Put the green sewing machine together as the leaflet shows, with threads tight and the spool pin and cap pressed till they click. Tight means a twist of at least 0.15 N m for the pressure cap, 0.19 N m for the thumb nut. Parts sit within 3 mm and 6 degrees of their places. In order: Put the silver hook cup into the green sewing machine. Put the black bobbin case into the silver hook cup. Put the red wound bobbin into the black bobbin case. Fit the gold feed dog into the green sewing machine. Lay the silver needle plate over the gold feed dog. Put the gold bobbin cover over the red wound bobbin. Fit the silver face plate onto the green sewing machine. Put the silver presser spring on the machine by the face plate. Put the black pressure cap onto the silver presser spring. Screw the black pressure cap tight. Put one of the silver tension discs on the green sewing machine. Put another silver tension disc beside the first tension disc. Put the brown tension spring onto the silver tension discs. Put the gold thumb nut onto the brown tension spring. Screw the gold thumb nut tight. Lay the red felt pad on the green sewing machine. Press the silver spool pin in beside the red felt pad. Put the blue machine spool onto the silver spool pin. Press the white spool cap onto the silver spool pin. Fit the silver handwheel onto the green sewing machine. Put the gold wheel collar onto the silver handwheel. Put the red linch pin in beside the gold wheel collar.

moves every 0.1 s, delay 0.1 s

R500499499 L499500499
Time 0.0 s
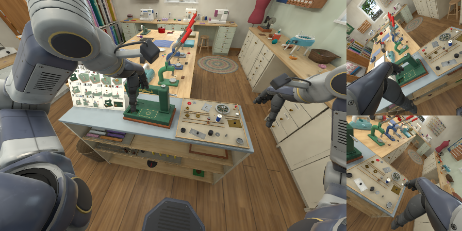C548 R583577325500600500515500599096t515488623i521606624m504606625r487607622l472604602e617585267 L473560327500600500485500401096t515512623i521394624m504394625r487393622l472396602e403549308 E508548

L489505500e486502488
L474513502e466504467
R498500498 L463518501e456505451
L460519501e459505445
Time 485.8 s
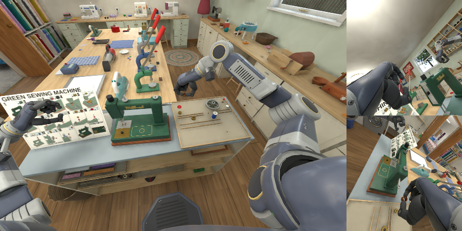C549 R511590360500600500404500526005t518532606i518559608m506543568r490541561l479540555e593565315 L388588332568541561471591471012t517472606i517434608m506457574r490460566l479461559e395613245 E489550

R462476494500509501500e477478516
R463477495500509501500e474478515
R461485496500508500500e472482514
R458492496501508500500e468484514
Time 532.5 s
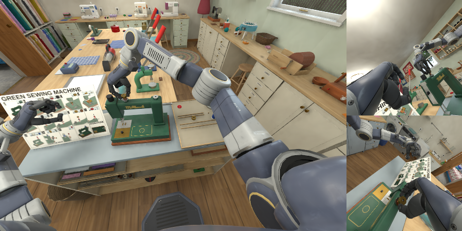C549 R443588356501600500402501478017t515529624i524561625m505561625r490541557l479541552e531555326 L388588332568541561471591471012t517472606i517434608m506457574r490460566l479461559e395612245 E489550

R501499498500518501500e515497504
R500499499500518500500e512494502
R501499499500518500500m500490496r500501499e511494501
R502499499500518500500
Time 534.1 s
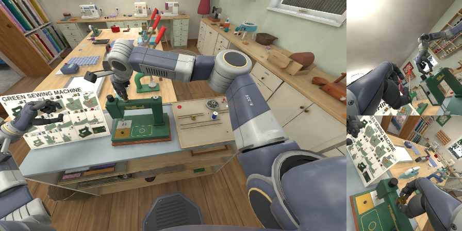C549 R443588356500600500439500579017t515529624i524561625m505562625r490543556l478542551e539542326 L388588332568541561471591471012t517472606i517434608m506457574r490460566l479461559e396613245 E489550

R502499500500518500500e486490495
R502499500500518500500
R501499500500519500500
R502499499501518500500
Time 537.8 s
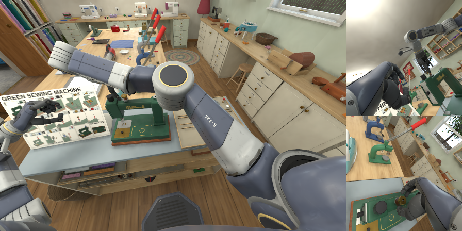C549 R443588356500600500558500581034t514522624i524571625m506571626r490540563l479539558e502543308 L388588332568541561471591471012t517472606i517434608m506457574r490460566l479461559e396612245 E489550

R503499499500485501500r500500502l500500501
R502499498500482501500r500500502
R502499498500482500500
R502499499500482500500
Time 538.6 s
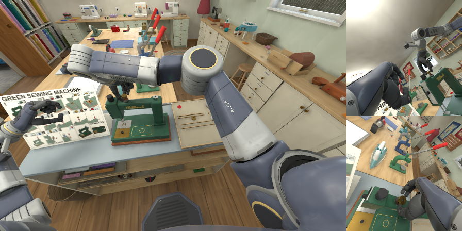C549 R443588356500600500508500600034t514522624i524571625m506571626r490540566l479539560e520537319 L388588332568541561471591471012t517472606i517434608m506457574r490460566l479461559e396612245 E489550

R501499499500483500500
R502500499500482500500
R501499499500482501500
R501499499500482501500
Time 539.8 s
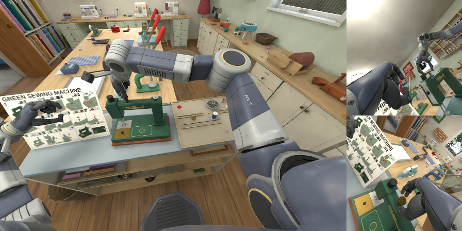C549 R443588356500600500432500573034t514522624i524571625m506571626r490540566l479539560e540543326 L388588332568541561471591471012t517472606i517434608m506457574r490460566l479461559e395613245 E489550

R501499498500482500500
R502499499500482500500
R502499499500482501500
R501500499500482501500
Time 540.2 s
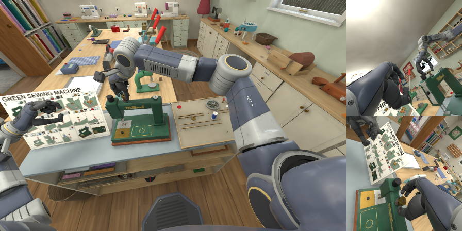C549 R443588356500600500415500552034t514522624i524571625m506571626r490540566l479539560e542547327 L388588332568541561471591471012t517472606i517434608m506457574r490460566l479461559e396613245 E489550

R501499499500482500500
R502499499500482500500e496508501
R502499499500482500500e495507500
R502500500500482500500e492509500
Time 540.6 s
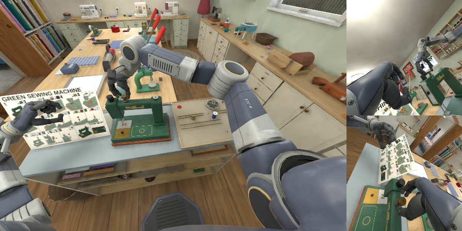C549 R443587356500600500404500527034t514522624i524571625m506571626r490540566l479539560e542551328 L388588332568541561471591471012t517472606i517434608m506457574r490460566l479461559e395612245 E489550

R501500499500482500500e489509500
R501499499500482500500e488507499
R502500499500482500500e487506498
R502500499500482500500
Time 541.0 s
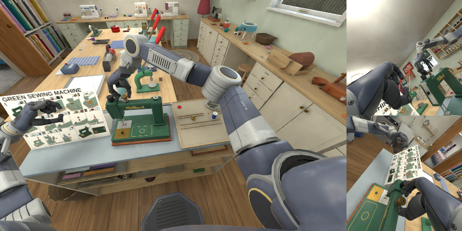C549 R443588356500600500400500503034t514522624i524571625m506571626r490540566l479539560e539554328 L388589332568541561471591471012t517472606i517434608m506457574r490460566l479461559e396613245 E489550

R501499498500482500500
R501499498500482500500
R502500499500482500500
R502499499501485500500
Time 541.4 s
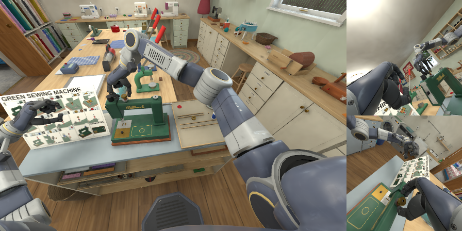C549 R443588356500600500403500476034t514522624i524571625m506571626r490540566l479539560e532555326 L388588332568541561471591471012t517472606i517434608m506457574r490460566l479461559e395612245 E489550

R501499499501488500500
R502500499500492500500
hold
hold
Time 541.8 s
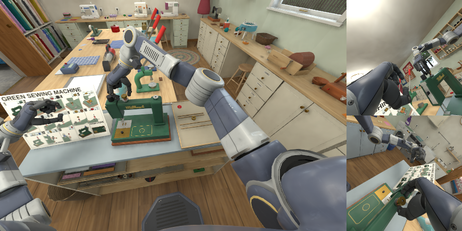C549 R443588356500600500408500461034t514522624i524571625m506571626r490540566l479539560e525554324 L388588332568541561471591471012t517472606i517434608m506457574r490460566l479461559e396612245 E489550

hold
Rt501505500i500495500m500494500
hold
Rt500505500i500495500m500494500
Rt500504500i500495500m500494500
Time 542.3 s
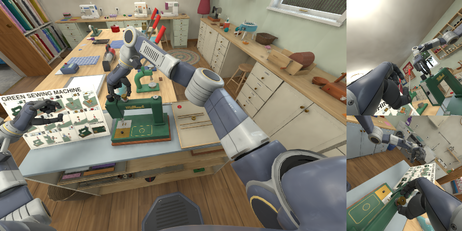C549 R443588356500600500408500461025t515526624i524567625m506565626r490540566l479539560e525554324 L388588332568541561471591471012t517472606i517434608m506457574r490460566l479461559e396612245 E489550

Rt500499500i500495500m500494500
Ri500495500m500494500
Ri499495500m500499499
Ri499494500
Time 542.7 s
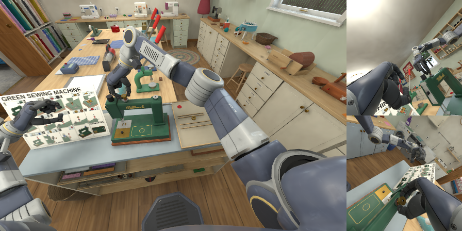C549 R443588356500600500408500461021t515525624i524561626m506561626r490540566l479539560e525554324 L388588332568541561471591471012t517472606i517434608m506457574r490460566l479461559e396612245 E489550

Rt500502500i500499500m500497499
Rt501511498i499496498m500493498r500500499l500500499
Rt502520495i499492497m499490497r500500497l500500497
Rt502521494i498490496m499489495l501500497
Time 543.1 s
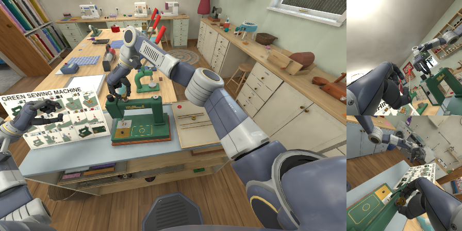C549 R443588356500600500408500461018t515527624i524560625m506560626r490540564l479539558e525554324 L388588332568541561471591471012t517472606i517434608m506457574r490460566l479461559e396612245 E489550

R502499499t501516496i498492497m499491496r500500497
Ri498492497r500500497l501501497
hold
R502499499500502500500r500500497
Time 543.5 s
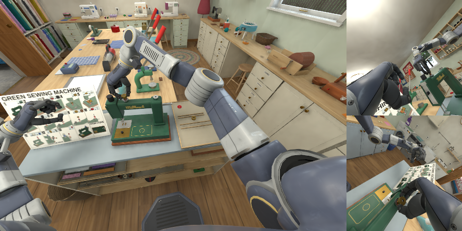C549 R443588356500600500408500461018t515527624i524560625m506560625r490540561l479540555e525554324 L388588332568541561471591471012t517472606i517434608m506457574r490460566l479461559e396612245 E489550

R502499499500506500500r500500497l500500498
R502499499500510500500
R502499499501515500500e518500506
R502499499501517500500t501517495m500491496r499501498l500501498e520499505
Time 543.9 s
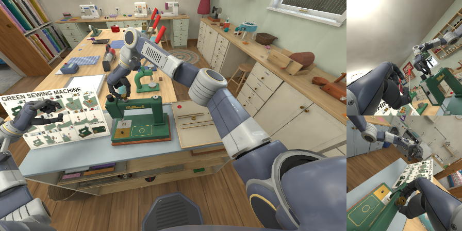C549 R443588356501600500403501475018t515527624i524560625m506560625r491540558l479540553e530555326 L388588332568541561471591471012t517472606i517434608m506457574r490460566l479461559e396613245 E489550

R503499499500518501500e518500505
R503499499500518501500t501519494i499491497m500489495e516499504
R502499499500518500500t502520493i498489496m500488494r500502499l500501499
R502499499500518500500t502522493m500487494
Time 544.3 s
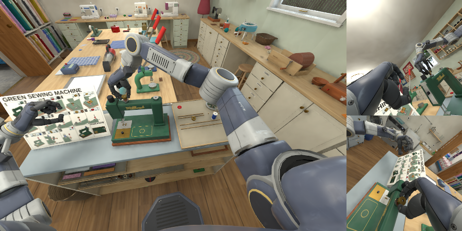C549 R443589356500600500400500498017t514528624i524560625m506560626r490541556l479541551e537555327 L388589332568541561471591471012t517472606i517434608m506457574r490460566l479461559e396613245 E489550

R502499499500518500500t502521493
R502498498500518500500r500501500
R502499498500518500500e506490499
R502499498500518500500e503488499
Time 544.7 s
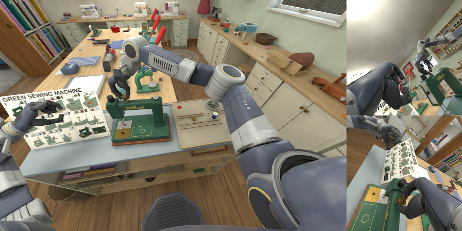C549 R443588356500600500404500529017t514527624i524560625m507560625r490543556l478542551e542551328 L388588332568541561471591471012t517472606i517434608m506457574r490460566l479461559e396613245 E489550

R502498499500518500500e501489498
R502498499500518500500e499489498
R502499499500518500500t503518495i498491497m498489495e497489498
R502499499500518500500t502516496i499492498
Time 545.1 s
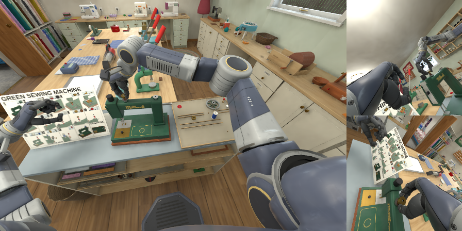C549 R443588356500600500416500554017t514527624i524560625m507560626r490543556l478542551e542546327 L388588332568541561471591471012t517472606i517434608m506457574r490460566l479461559e396612245 E489550

R502498499500518500500t502515496i499493498m499490496
R502498499500518500500
R502499499500518500500t502516495i498492497
R502499498500518500500t502515496
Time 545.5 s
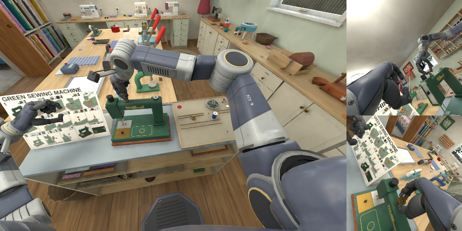C549 R443588356500600500434500575018t515527624i524560625m507560626r490543556l478542551e540542326 L388588332568541561471591471012t517472606i517434608m506457574r490460566l479461559e396613245 E489550

R502499498500518500500e487490495
R502499499500518500500
R502499499500518500500t502517495m499489495
R502499499500518500500t501515496m499490495
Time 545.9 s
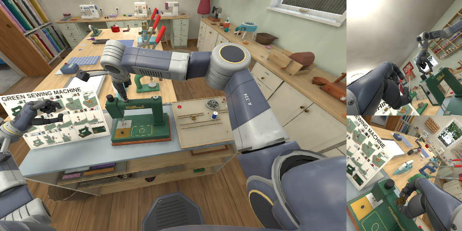C549 R443588357500600500456500590018t515527624i524560625m507560626r490543556l478542551e535538324 L388588332568541561471591471012t517472606i517434608m506457574r490460566l479461559e396612245 E489550

R502499498500518500500
R502499498500518499500
R502498499500518499500e481496493
R502498498500518500500e481496492
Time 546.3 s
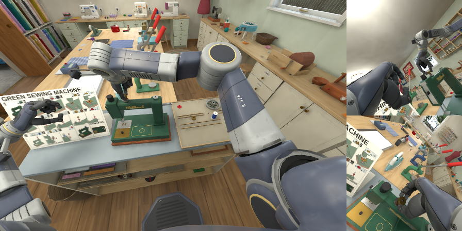C549 R443588356500600500479500598018t515527624i524560625m506559625r490543556l478542551e529537322 L388588332568541561471591471012t517472606i517434608m506457574r490460566l479461559e396613245 E489550

R502498498501518500500i499493498m500491496
R502498498500518500500
R502499498500518500500t501518495i498492497m500490495
R501499498500518500500t501516495
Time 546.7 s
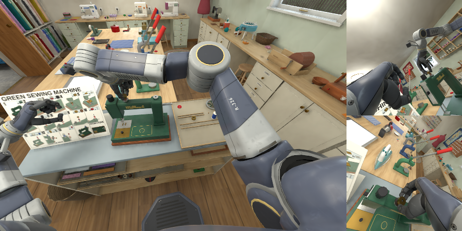C549 R444588356500600500511500599018t515527624i524560625m507559625r490543556l478542551e520537318 L388588332568541561471591471012t517472606i517434608m506457574r490460566l479461559e396612245 E489550

R501499498500518500500
R501499497500518500500t502519495m499489495
R501499497500517500500t502521494i498491497m499488495
R501499498500517500500t502522493i498490496m498487494
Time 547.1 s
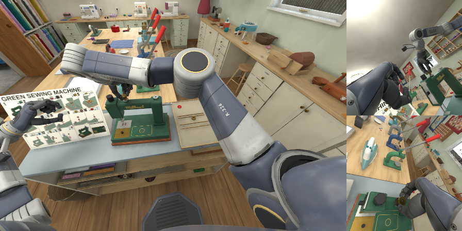C549 R443588356500600500534500594018t515527624i524560625m507560625r490543556l478542551e513539315 L388588332568541561471591471012t517472606i517434608m506457574r490460566l479461559e396612245 E489550

R501499498500518500500e476504484
R501499498500516500500
R502499498500512500500t502518495i499491498m500489495
R502498499500507500500t502520494i498490497m501488494
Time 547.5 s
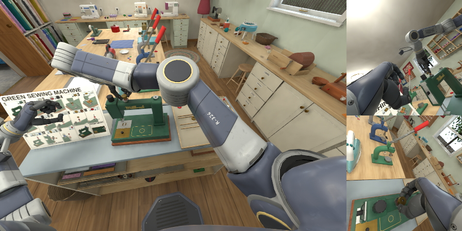C549 R444588356500600500558500582017t515528624i524560625m505559625r490543556l478542551e503541309 L388588332568541561471591471012t517472606i517434608m506457574r490460566l479461559e396613245 E489550

R502499499500503500500t502521494m501487494
Rt502521493i498490496
hold
R501499498t501515496i499493498m499490496
Ri499494498
Rt502517495i499492497m499489494
Rt501509498i499496498m500494497
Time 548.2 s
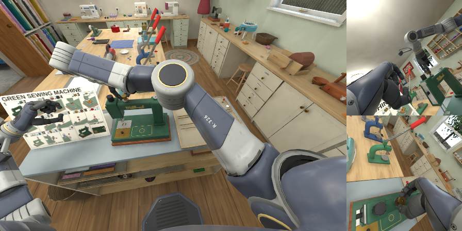C549 R443588356500600500560500580018t515527624i524560625m506560625r490543556l478542551e502542308 L388588332568541561471591471012t517472606i517434608m506457574r490460566l479461559e395613245 E489550

Rt500499500i499500500m501500500
Rt500498500i500501500m500501500
Rt500497500i500502500m500502500
Rt500497500i500503500m500503500
Rt500493500i500510500m500511500r500499502l500499501
Rt500497500m500511499r500497503l500498505
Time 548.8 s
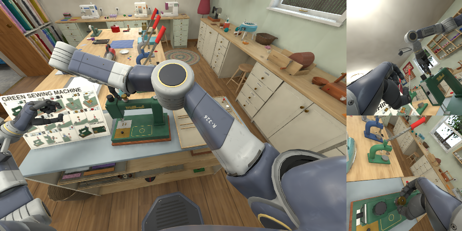C549 R443588356500600500560500580028t515523624i524565625m507565626r490543556l478541551e502542308 L388588332568541561471591471012t517472606i517434608m506457574r490460566l479461559e396613245 E489550

Rt500499500i500506500m500508499r500498506l500499504
Rm500501500l500499503
Rt500501500r500500503l501499504
R502499499500498500500r500500502l501499504
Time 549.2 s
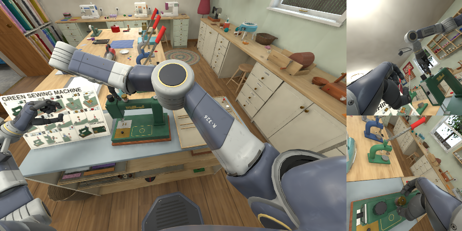C549 R443588356500600500560500580035t515521624i524571625m507572626r490540562l478539556e502542308 L388588332568541561471591471012t517472606i517434608m506457574r490460566l479461559e396613245 E489550

R502499499500494500500t500501500r500500502l501500504
R502499499500490500500r500500502l500500502
R502499499500485500500r500500502
R502499499500483500500r500500502
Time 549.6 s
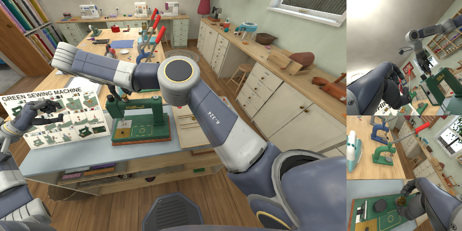C549 R443588356501600500547500588034t515522624i524571625m507572626r490540565l479539559e507540312 L388588332568541561471591471012t517472606i517434608m506457574r490460566l479461559e396613245 E489550

R502499498500482501500
R501500498500482501500
R501499499500482500500e518494508
R501499499500482500500
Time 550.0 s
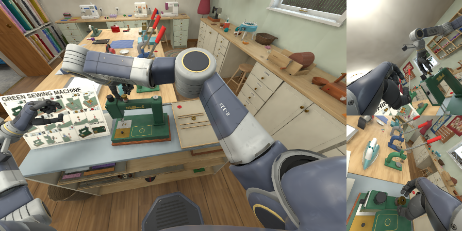C549 R443588356500600500525500597034t515522624i524571625m507572626r490540566l479539559e514539316 L388588332568541561471591471012t517472606i517434608m506457574r490460566l479461559e396613245 E489550

R501499499500482500500
R500500499500482501500
R501499499500483501500
R502499499500483500500
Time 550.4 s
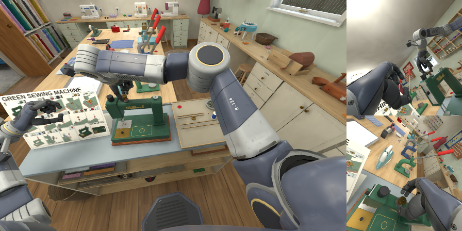C549 R443588356500600500497500600034t515522624i524571625m507572626r490540566l479539559e522537319 L388588332568541561471591471012t517472606i517434608m506457574r490460566l479461559e396613245 E489550

R502499499500482500500e516499506
R502499498500482500500e517499505
R502499498500482501500e516502505
R501499499500482501500
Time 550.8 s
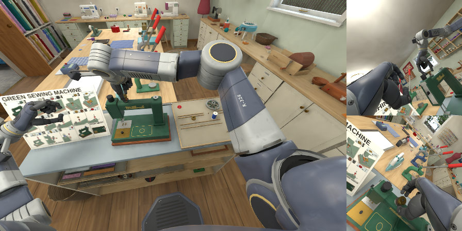C549 R443588356500600500467500594034t515522624i524571625m507572626r490540566l479539559e531536323 L388588332568541561471591471012t517472606i517434608m506457574r490460566l479461559e395612245 E489550

R502498500500482500500
R502499499500482500500
R502500499500483500500
R501499499500483500500
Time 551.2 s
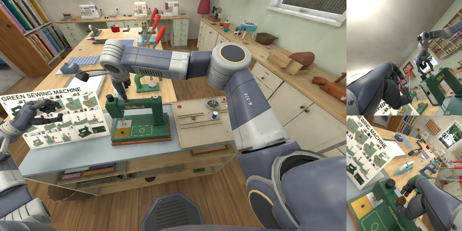C549 R443587356500600500446500584034t515522624i524571625m507572626r490540566l479539559e536538324 L388588332568541561471591471012t517472606i517434608m506457574r490460566l479461559e395612245 E489550

R501499499500482501500e509507504
R502500499500482501500
R502500498500482500500
R502500499500482500500
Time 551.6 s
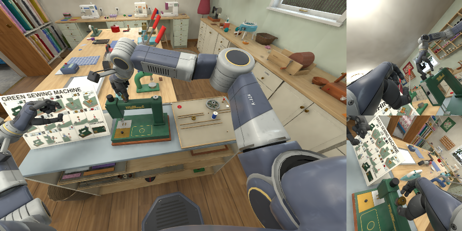C549 R443588356500600500425500566034t515522624i524571625m507572626r490540566l479539559e541542326 L388588332568541561471591471012t517472606i517434608m506457574r490460566l479461559e395612245 E489550

R501500499500482500500
R501500499500482500500
R501500499499482500500e499510501
R502499499500482500500
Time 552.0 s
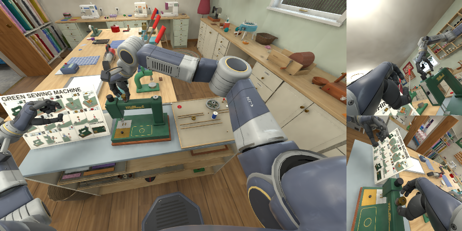C549 R443588356500600500410500543034t515522624i524571625m507572626r490540566l479539559e542547327 L388588332568541561471591471012t517472606i517434608m506457574r490460566l479461559e395612245 E489550

R501499499500482501500
R501500499500482501500
R502500499500482500500
R502499499500482500500
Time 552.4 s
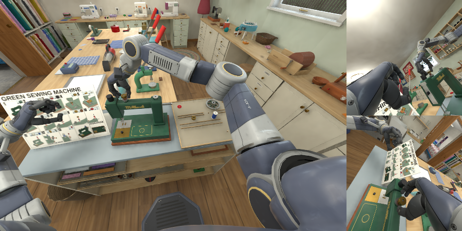C549 R443588356500600500401500513034t515522624i524571625m507572626r490540566l479539559e540553328 L388588332568541561471591471012t517472606i517434608m506457574r490460566l479461559e395612245 E489550

R501499498500482500500
R502499498500482500500
R502499498500482500500e483500497
R502499499501482500500e481497496
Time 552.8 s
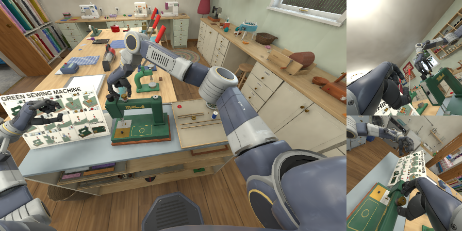C549 R443588356500600500401500489034t515522624i524571625m507572626r490540566l479539559e536555327 L388588332568541561471591471012t517472606i517434608m506457574r490460566l479461559e395612245 E489550

R501499499501482500500e478497494
R501499499500485500500
R501499499500488500500
R502500498500492500500
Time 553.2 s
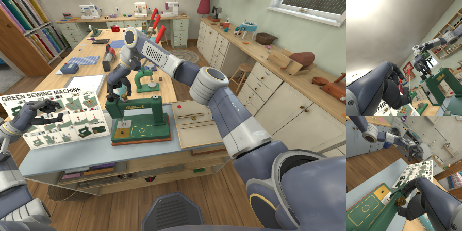C549 R443588356500600500407500463034t515522624i524571625m507572626r490540566l479539559e527554325 L388588332568541561471591471012t517472606i517434608m506457574r490460566l479461559e396612245 E489550

hold
hold
Rt500504500i500495500m500495500
R502499499m500494500
Rt500504500i500494500m500494500
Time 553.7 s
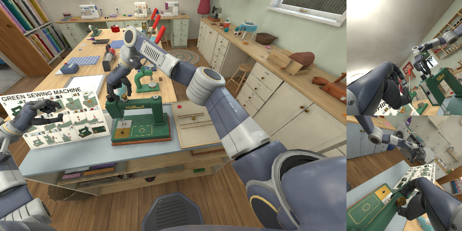C549 R443588356500600500408500461033t515523624i524570626m507571626r490540566l479539559e525553324 L388588332568541561471591471012t517472606i517434608m506457574r490460566l479461559e395612245 E489550

Rt500504500i500494500m500494500
Rt500504500i500494500m500494500
Rt500499500i500494500m500494500
Ri500494500m500499500
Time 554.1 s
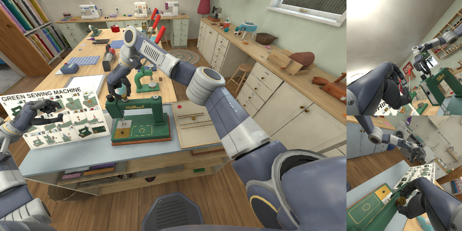C549 R443588356500600500408500461021t515527625i524562626m507563626r490540566l479539559e525553324 L388588332568541561471591471012t517472606i517434608m506457574r490460566l479461559e395612245 E489550

Rt501506499i499497499m499497498
Rt502517496i498495498m499493497r500500498l500501498
Rt502524493i498493496m499490495r500500497l501500497
Rt501518495i499493497m500492497l501501497
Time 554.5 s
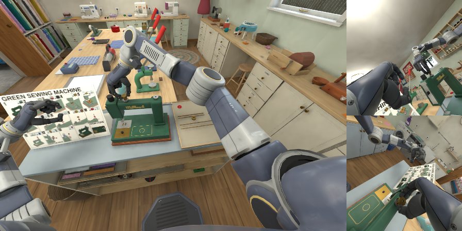C549 R443588356500600500408500461019t515527624i524560626m506561625r490540566l479539559e526553324 L388588332568541561471591471012t517472606i517434608m506457574r490460566l479461559e396612245 E489550

Ri499492497r500500497l501501497
Rm500491497r500500497
Rl500500498
Rr500500497l500500498
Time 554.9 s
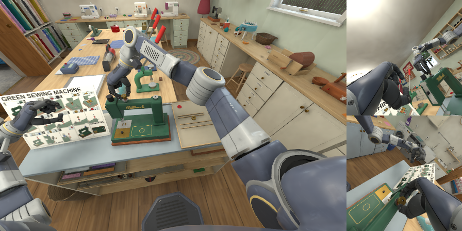C549 R443588356500600500408500461018t515528624i524561625m507561626r490540560l479540554e525553324 L388588332568541561471591471012t517472606i517434608m506457574r490460566l479461559e395612245 E489550

hold
Rt502518495i498492498m499491496r500501497l500501498
hold
R502499499500504500500t502519495i498491498l500501498
R502499499500508500500i498491497r499501499
R502500499500513500500r499501499
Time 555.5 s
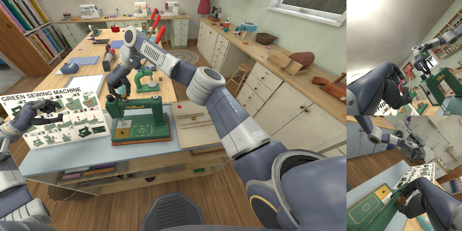C549 R443588356500600500406500465017t515528624i524561626m506561626r490541557l479541552e528554325 L388588332568541561471591471012t517472606i517434608m506457574r490460566l479461559e395612245 E489550

R502500499500516500500
R502500499500518500500
R502500499500518500500r500501499
R502499499500518500500t502520494m500490496e515495502
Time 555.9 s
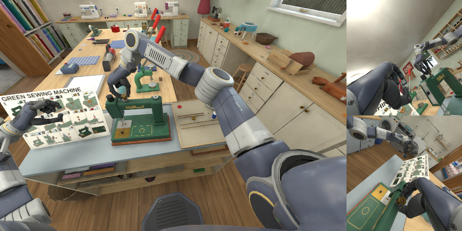C549 R443588356500600500401500485017t515528625i524560626m506561626r490542557l478541551e534555327 L388588332568541561471591471012t517472606i517434608m506457574r490460566l479461559e395612245 E489550

R502499499500518500500t502521493i498490496e512492502
R502499499500518500500t502523492i498489496m500488495e511493501
R502499499500518501500i498488496
R502499499500518501500
